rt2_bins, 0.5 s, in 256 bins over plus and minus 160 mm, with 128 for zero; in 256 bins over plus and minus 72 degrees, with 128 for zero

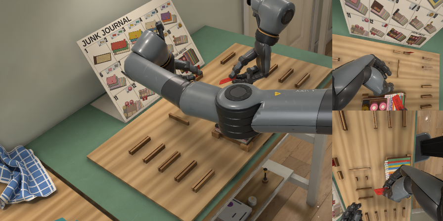R 522 -11 940, 69 55 -48, -44 -21 -87, 0, tips 17 40 123, 24 54 125, 6 52 125, -14 43 56. L 637 31 943, -58 -67 -47, -61 -4 80, 20, tips 16 -29 124, 25 -65 125, 6 -65 124, -13 -40 67. Base. Camera 117 865 1581, 49 -63 -61, -84 -52 -14

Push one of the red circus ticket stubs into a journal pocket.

0 114 135 123 125 127 113 255 128 128 128 128 128 128 128 128 128 128 128 128 135 123 127 135 112 120 201 128 128 128 128 128 128 128 127 128 128 128 128 128 128 128
